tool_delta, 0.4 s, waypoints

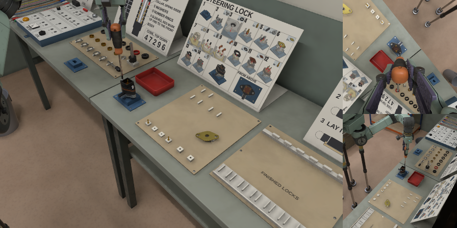R -172 426 839, 0 100 0, -100 0 0, 31. Base. Camera 682, 0 68 73, 100 0 0

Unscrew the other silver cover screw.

R501500500500500548491 B500500500
